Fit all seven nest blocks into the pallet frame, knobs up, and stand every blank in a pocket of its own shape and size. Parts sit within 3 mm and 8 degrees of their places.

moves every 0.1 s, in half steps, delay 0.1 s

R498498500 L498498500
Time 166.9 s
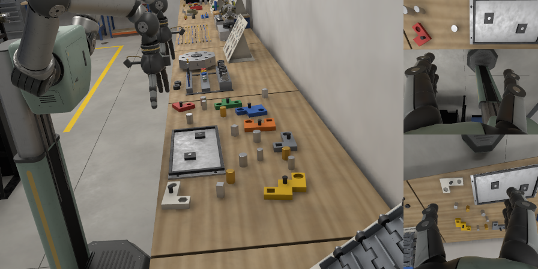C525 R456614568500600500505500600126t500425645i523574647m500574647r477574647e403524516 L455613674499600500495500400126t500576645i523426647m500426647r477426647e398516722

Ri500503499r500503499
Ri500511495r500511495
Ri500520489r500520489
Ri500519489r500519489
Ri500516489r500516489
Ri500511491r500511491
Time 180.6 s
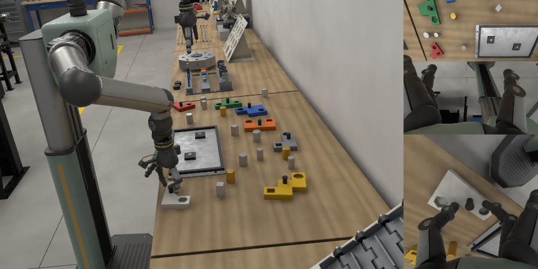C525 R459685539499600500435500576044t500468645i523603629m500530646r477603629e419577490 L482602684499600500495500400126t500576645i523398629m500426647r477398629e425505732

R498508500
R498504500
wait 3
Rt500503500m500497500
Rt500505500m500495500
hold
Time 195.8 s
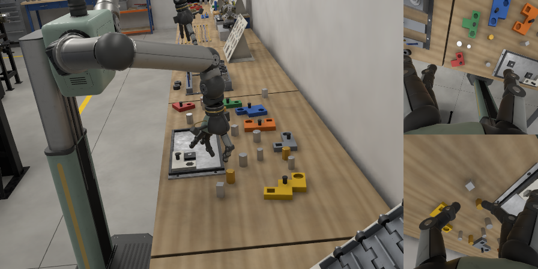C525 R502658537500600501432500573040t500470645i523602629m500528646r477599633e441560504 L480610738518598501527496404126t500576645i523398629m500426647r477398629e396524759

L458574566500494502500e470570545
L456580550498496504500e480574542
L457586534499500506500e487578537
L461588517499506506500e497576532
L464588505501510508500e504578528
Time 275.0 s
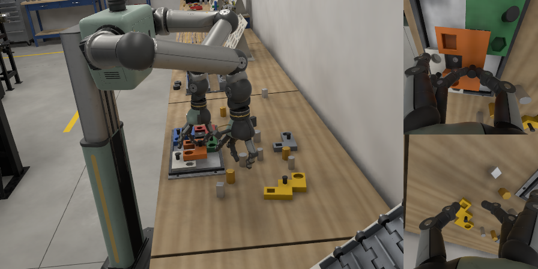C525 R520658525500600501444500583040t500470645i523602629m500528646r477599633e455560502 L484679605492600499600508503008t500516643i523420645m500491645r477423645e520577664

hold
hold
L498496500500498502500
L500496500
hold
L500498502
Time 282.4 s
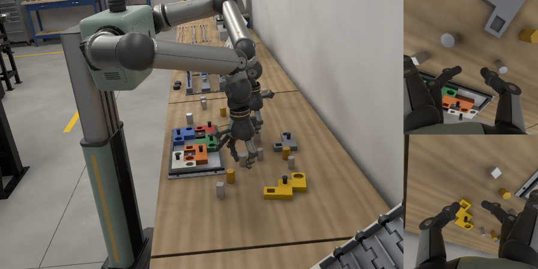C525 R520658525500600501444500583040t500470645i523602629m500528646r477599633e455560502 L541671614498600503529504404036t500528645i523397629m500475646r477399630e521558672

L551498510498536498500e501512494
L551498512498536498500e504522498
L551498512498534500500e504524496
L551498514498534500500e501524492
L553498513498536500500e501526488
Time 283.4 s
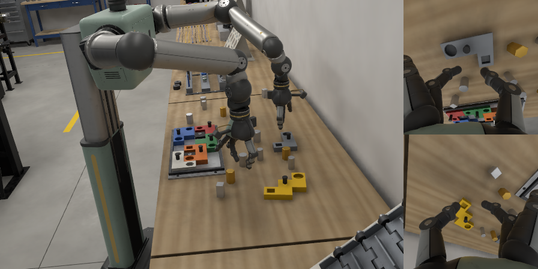C525 R520658525500600501444500583040t500470645i523602629m500528646r477599633e455560502 L570672620499600501464501407036t500528645i523397629m500475646r477399630e521568668

L520524504498530498500
L512528503500524498500
L506526503500516500500
L500526502498510500500
L496522502
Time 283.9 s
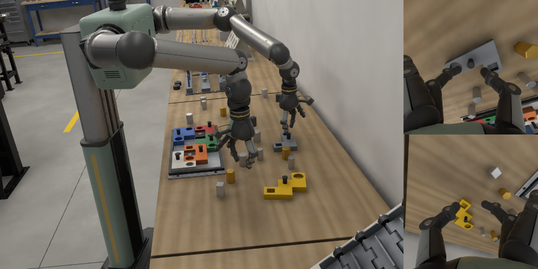C525 R520658525500600501444500583040t500470645i523602629m500528646r477599633e455560502 L575679620498600500443499418036t500528645i523397629m500475646r477399630e520575663

L496516504
L494510505
L496506502
L496504504
hold
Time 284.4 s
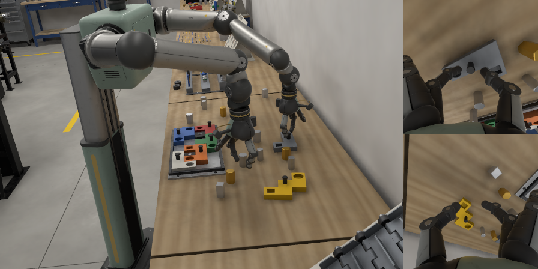C525 R520658525500600501444500583040t500470645i523602629m500528646r477599633e455560502 L575683620499600500443499418036t500528645i523397629m500475646r477399630e519577663

hold
hold
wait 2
L496496504
hold
hold
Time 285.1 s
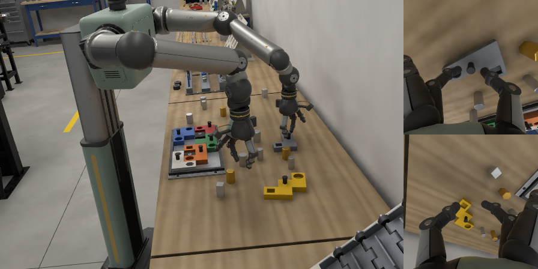C525 R520658525500600501444499583040t500470645i523602629m500528646r477599633e455560502 L575683621499600500443499418036t500528645i523397629m500475646r477399630e520577663

hold
L496504504502500500500
L497510506502502498500
L496512504
L496510504
L496508504
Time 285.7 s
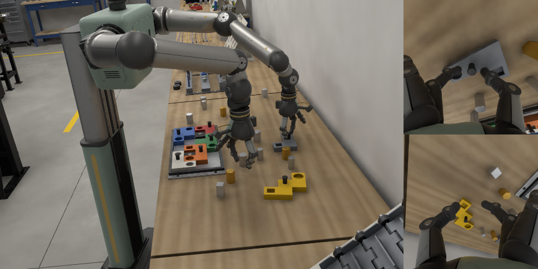C525 R520658525500600501444499583040t500470645i523602629m500528646r477599633e455560502 L575685621500600501442500419036t500528645i523397629m500475646r477399630e519578663

L496504504
L496502504
hold
hold
hold
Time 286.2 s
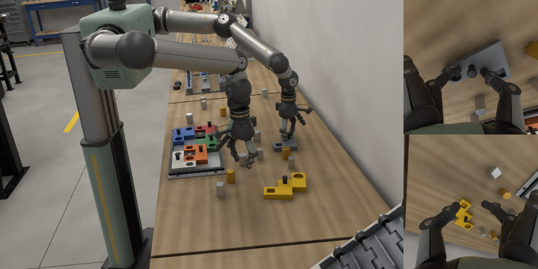C525 R520658525500600501444500583040t500470645i523602629m500528646r477599633e455560502 L575687621500600501442500419035t500528645i523397629m500475647r477399630e519579663

Lt500497500m500503500
Lt500495500m500505500
hold
Lt500495500m500505500
Lt500495500m500505500
Lt500495500m500505500
Lt500495500m500505500
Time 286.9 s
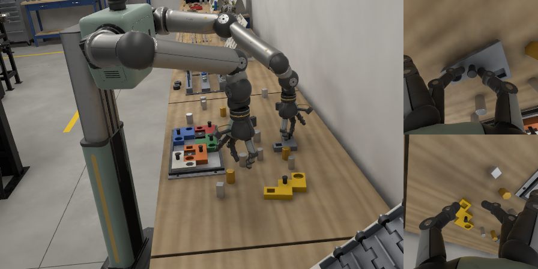C525 R520658525500600501444500583040t500470645i523602629m500528646r477599633e455560502 L575687621500600501442500418020t500520645i523397629m500483647r477399630e519579663

Lt500496500m500505500
Lt500495500m500505500
Lt500501500m500505500
Lm500502500
Lt500491497i500501501m500514494r500500499
Lt500480492i500504504m500527485r500503502
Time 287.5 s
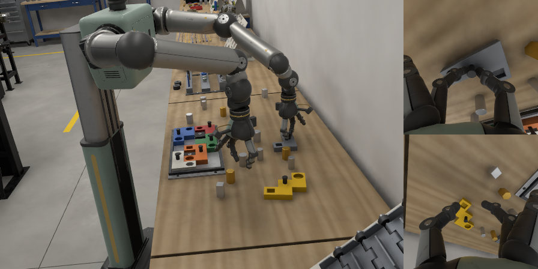C525 R520658525500600501444500583040t500470645i523602629m500528646r477599633e455560502 L575686621500600501442500418013t500519645i523397629m500488647r477399631e519579663

Lt500473487i500507506m500535477r500506505
Lt500475487i500507506r500506504
Lt500475487i500507505m500535477r500504503
Li500507505r500503502
Li500506504
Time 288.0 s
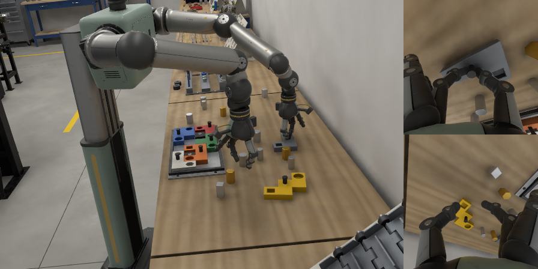C525 R520658525500600501444499583040t500470645i523602629m500528646r477599633e455560502 L575687621500600501442500419008t500515644i523408638m500490646r477411640e519579663

Li500507504
hold
L498494504i500505503r500498499
L498490504i500506503
L498484502
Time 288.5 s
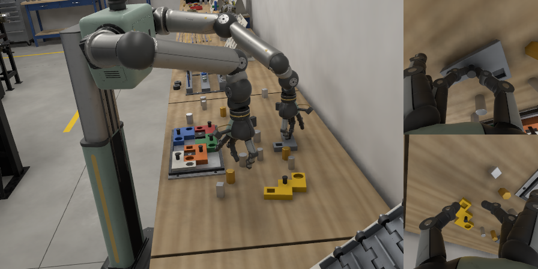C525 R520658525500600501444499583040t500470645i523602629m500528646r477599633e455560502 L575686621500600501442501419008t500515644i523416643m500490646r477412641e519579663

L496480502
L494478503i500503501
L496472504
L498466502
L496462502
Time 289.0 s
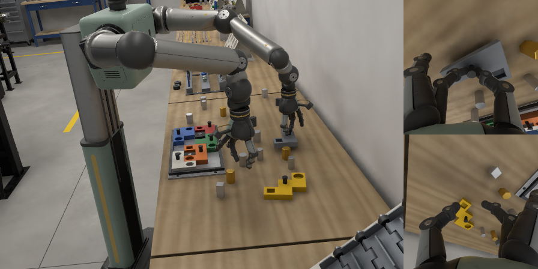C525 R520658525500600501444499583040t500470645i523602629m500528646r477599633e455560502 L575680621500600501442501418008t500515644i523422645m500490646r477411640e520574664

L494458503
L494454501
L488452499
L476460496500498502500
L461468491
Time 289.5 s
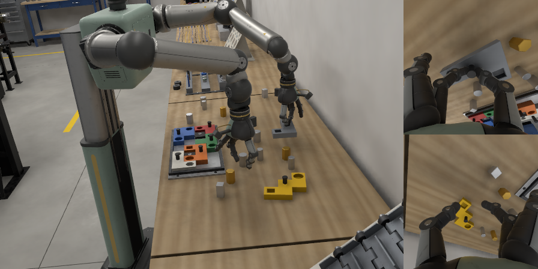C525 R520658525500600501444499583040t500470645i523602629m500528646r477599633e455560502 L573669620500600501443500418008t500515644i523422645m500490646r477411640e521565667

L451480488
L447488487
L446494485
L447498487500498500500
L449500486
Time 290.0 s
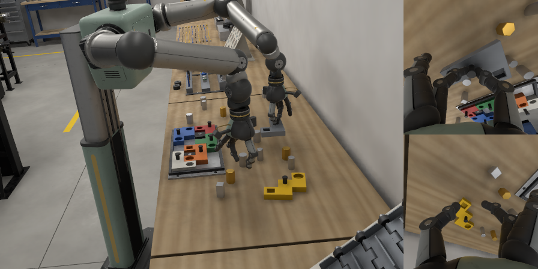C525 R520658525500600501444499583040t500470645i523602629m500528646r477599633e455560502 L559667616500600501443501418008t500515644i523422645m500490646r477411640e521560671

L447500487
L445500487
L445498487498498500500
L444496485
L447494487
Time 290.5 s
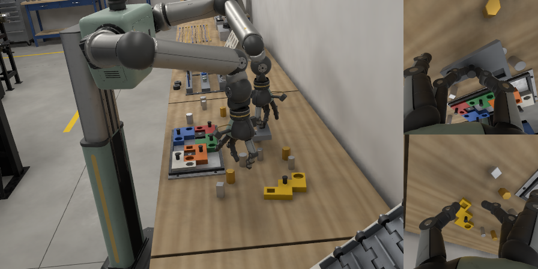C525 R520658525500600501444499583040t500470645i523602629m500528646r477599633e455560502 L545667611500600501444500417008t500515644i523422645m500490646r477411640e521559673

L447496487
L447496487500498502500
L447498487
L449498486
L449498486
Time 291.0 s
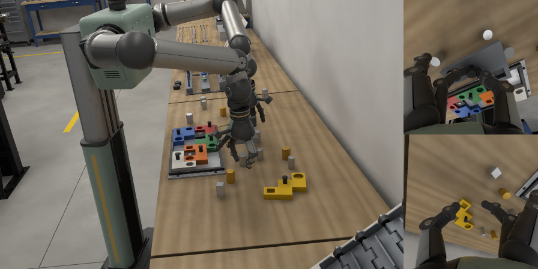C525 R520658525500600501444499583040t500470645i523602629m500528646r477599633e455560502 L531667607499600501445500416008t500515644i523422645m500490646r477411640e521559671

L446498485
L446498483500498500500
L446498485
L448498484
L448498484
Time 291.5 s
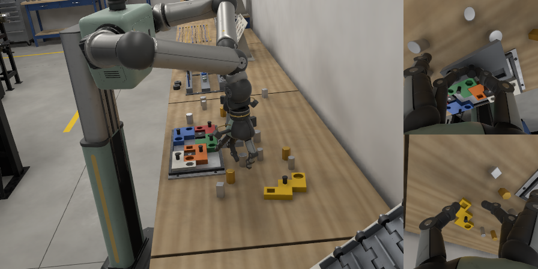C525 R520658525500600501444499583040t500470645i523602629m500528646r477599633e455560502 L517667601499600501446501416008t500515644i523422645m500490646r477411640e519560666

L447498487498498500500
L447496487
L449494486
L451496486
L455502486500498500500
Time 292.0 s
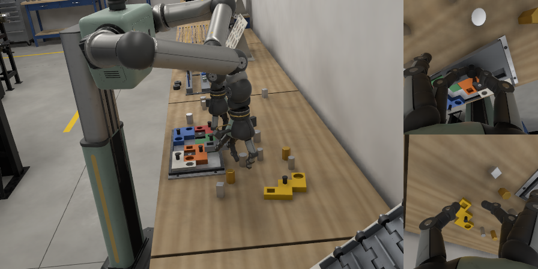C525 R520658525500600501444500583040t500470645i523602629m500528646r477599633e455560502 L503667597499600500446500416008t500515644i523422645m500490646r477411640e518561661

L463512489
L471522493
L482526496
L492524499
L496522500
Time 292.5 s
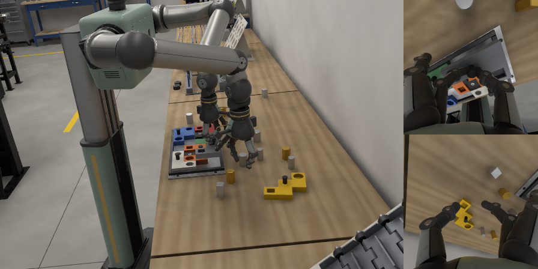C525 R520658525500600501444499583040t500470645i523602629m500528646r477599633e455560502 L497673594500600501447500415008t500515644i523422645m500490646r477411640e516565656

L496518502
L496512502
L498508502
L498504504
L496502504
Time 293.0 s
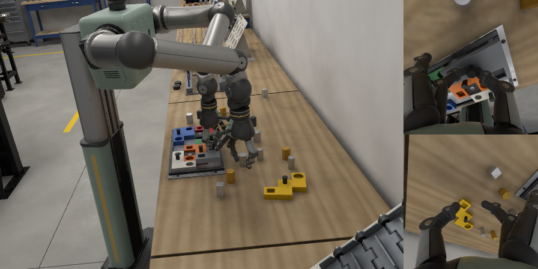C525 R520658525500600501444499583040t500470645i523602629m500528646r477599633e455560502 L497677594499600501447500415008t500515644i523422645m500490646r477411640e516568655

hold
hold
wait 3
L500496502
Li500501500m500535478
hold
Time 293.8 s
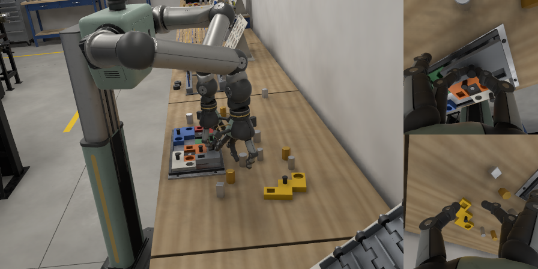C525 R520658525500600501444499583040t500470645i523602629m500528646r477599633e455560502 L497677594499600501447500415008t500515644i523422645m500490646r477411640e516568655

hold
L500498504
L500500504
L498502504
L498502502
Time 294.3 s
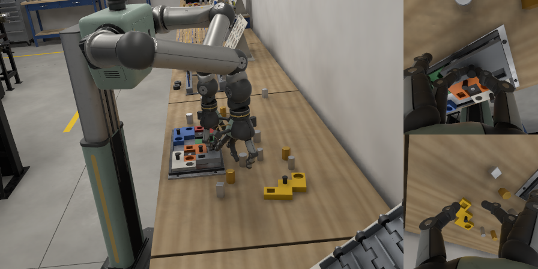C525 R520658525500600501444499583040t500470645i523602629m500528646r477599633e455560502 L497678595499600501447500415008t500515644i523423645m500490646r477411640e516569655

L498504502
L498504502
hold
hold
hold
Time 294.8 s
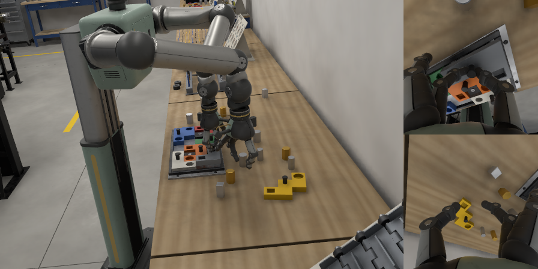C525 R520658525500600501444499583040t500470645i523602629m500528646r477599633e455560502 L497679595499600501447500415008t500515644i523423645m500490646r477411640e516569655

L496498502500502498500
L494498501
L494498503
hold
hold
hold
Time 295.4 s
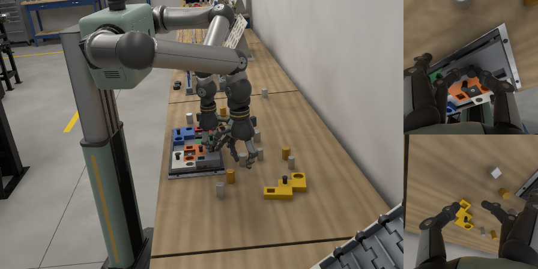C525 R520658525500600501444499583040t500470645i523602629m500528646r477599633e455560502 L496679595500600501447501415008t500515644i523423645m500490646r477411640e516569654

L498498502498500502500
hold
hold
L496498502
hold
hold
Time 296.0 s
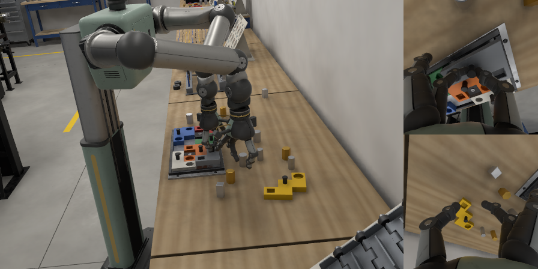C525 R520658525500600501444499583040t500470645i523602629m500528646r477599633e455560502 L496680594499600500447500415008t500515644i523423645m500490646r477411640e516570655

hold
L498498504
L498502504
L498506502
L498506502
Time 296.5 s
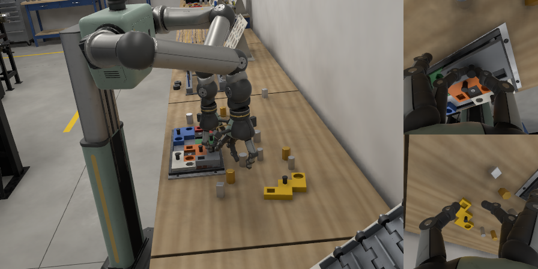C525 R520658525500600501444499583040t500470645i523602629m500528646r477599633e455560502 L497680595499600500447500415008t500515644i523423645m500489646r477411640e516570655

L496506504
L496508502
L496510502
L494510503
L498508502
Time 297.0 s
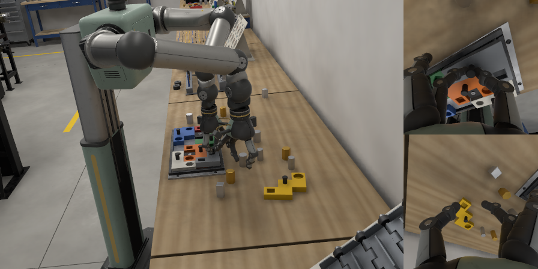C525 R520658525500600501444499583040t500470645i523602629m500528646r477599633e455560502 L496683595499600500447500415008t500514644i523423645m500489646r477411640e516572655

L498508502
L498508502
L498506502
L498496502
hold
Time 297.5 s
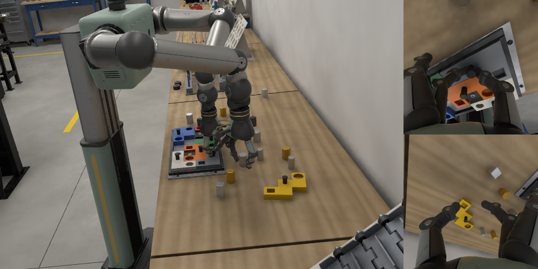C525 R520658525500600501444500583040t500470645i523602629m500528646r477599633e455560502 L496685595500600500447500416008t500515644i523423645m500489646r477411640e516573654

hold
L498498502
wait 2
Lt500477488m500534479
L498500502t500488495m500518492
Lt500501500m500501500
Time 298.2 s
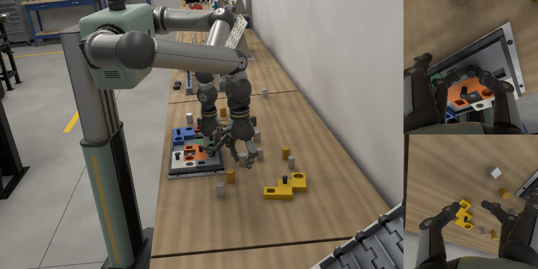C525 R520658525500600501444500583040t500470645i523602629m500528646r477599633e455560502 L496685595499600500447500415008t500515644i523423645m500489646r477411640e516573654

Lm500499500
hold
Lt500500499
Lt500501500i500497499m500499500r500498499
Lt500506500i500494497m500494500r500497498
Lt500511500i500487493m500488499r500494495
Lt500513501i500486492m500487500r500495496
Lt500511500i500484490m500489500r500490492
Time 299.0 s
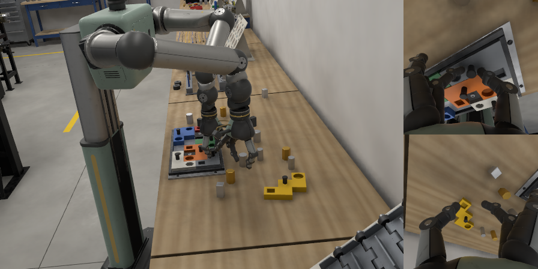C525 R520658525500600501444499583040t500470645i523602629m500528646r477599633e455560502 L496685595499600500447500415031t500525644i523411639m500477646r477409638e516573654

Lt500506500i500488491m500494500r500489491
Lt500502500i500492494r500491493
L498496504i500495496
L498490504r500497497
L498484502
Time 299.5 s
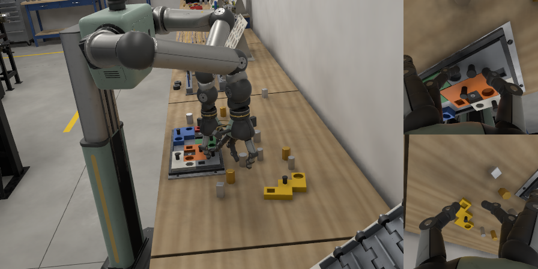C525 R520658525500600501444499583040t500470645i523602629m500528646r477599633e455560502 L496684595499600500447500415042t500531645i523397629m500471646r477399630e516573654

L498478502
L498470504
L500460504
L503452510
L508446521
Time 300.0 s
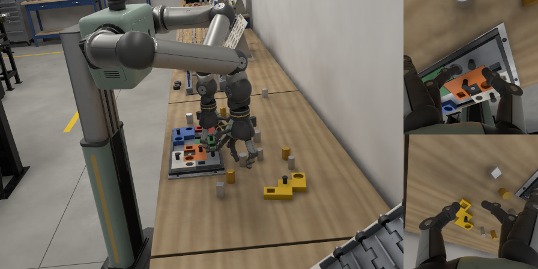C525 R520658525500600501444499583040t500470645i523602629m500528646r477599633e455560502 L497675595500600500447500415042t500531645i523397629m500471646r477397629e517567657

L515454537
L525468556
L533484573500498500500
L538496587500494500500
L543502595502492500500
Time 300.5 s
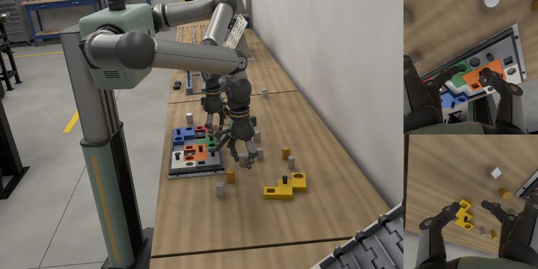C525 R520658525500600501444499583040t500470645i523602629m500528646r477599633e455560502 L504668611500600500448500414042t500531645i523397629m500471646r477397629e522561674

L543504597502488502500
L543502597500484500500
L541502597500484500500
L539500597500484500500e496490593
L537498597500484500500
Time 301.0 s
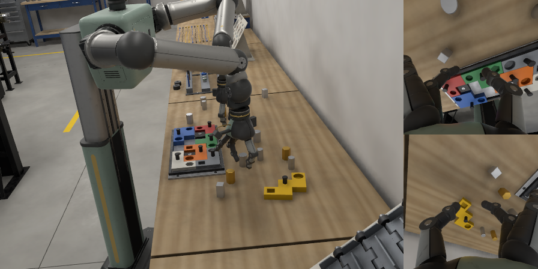C525 R520658525500600501444499583040t500470645i523602629m500528646r477599633e455560502 L516669637499600500460500408042t500531645i523397629m500471646r477397629e523559700

L537498595500484500500
L536500593500484500500
L539500595502482500500
L541502595502484500500
L541504595500484500500
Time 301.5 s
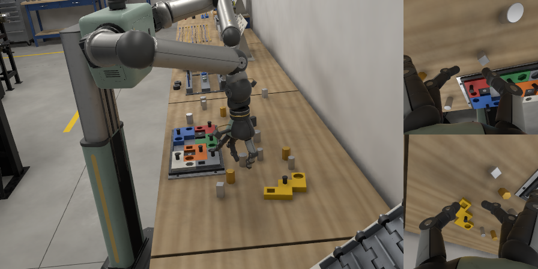C525 R520658525500600501444499583040t500470645i523602629m500528646r477599633e455559502 L526669663499600500475500403042t500531645i523397629m500471646r477397629e517559725

L538504593500482498500e465520579
L539502597502482498500e462522574
L541500597502484500500e461512564
L545496594500484500500e463504554
L544494592500484500500e468502543
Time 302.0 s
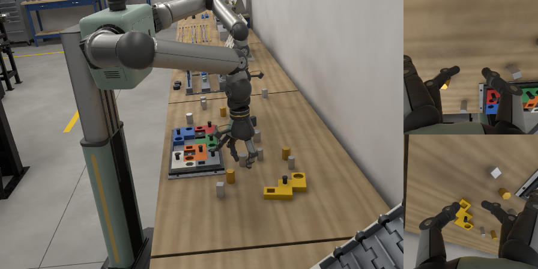C525 R520658525500600500444500583040t500470645i523602629m500528646r477599633e455560502 L538670689499600500491500400042t500531645i523397629m500471646r477397629e506563745

L546494590500484500500
L544498590502484500500
L540500591502484500500
L538502591500482498500e478520524
L536504589500482498500e482520522
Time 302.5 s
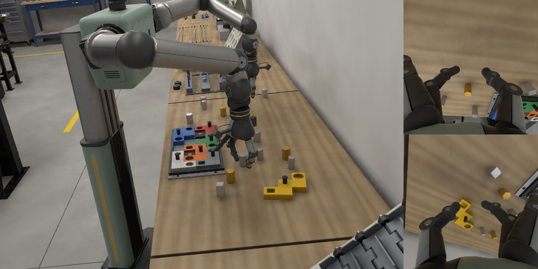C525 R520658525500600500444500583040t500470645i523602629m500528646r477599633e455560502 L550670713499600499507499400042t500531645i523397629m500471646r477397629e498565755

L538504591502484500500
L542502589502484500500
L542502589500484500500
L537498581500484498500
L535496575502484498500
